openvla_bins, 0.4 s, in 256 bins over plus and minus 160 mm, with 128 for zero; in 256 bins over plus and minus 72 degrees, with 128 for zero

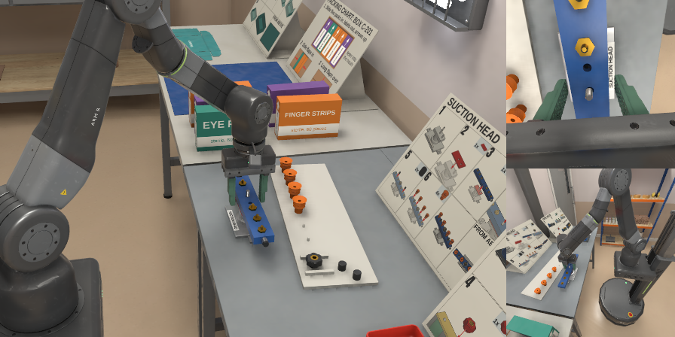R -14 66 1322, -4 86 52, -97 9 -22, 58. Base. Camera 809, 4 -85 -52

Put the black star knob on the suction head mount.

129 120 123 128 128 128 134 128 128 128
